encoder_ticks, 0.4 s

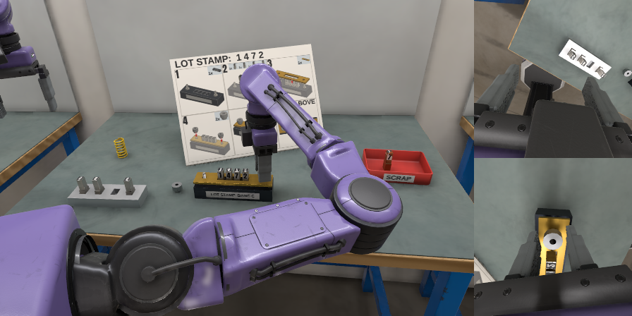R joints 141 94 55 105 -40 -133 -20, 408 -495 70, 0 0 -100, -99 15 0, 38. L joints 138 -14 33 40 29 -120 73, 557 -6 249, 0 0 -100, 0 -100 0, 94. Torso joints 631. Camera -242 -290 519, 84 -19 -52, -25 -97 -5
3647,3115,2670,3246,1598,530,1825,38,3618,1890,2420,2503,2376,679,2876,94,631

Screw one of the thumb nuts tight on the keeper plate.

3647,3114,2670,3245,1599,530,1825,35,3619,1890,2420,2503,2376,679,2876,94,631
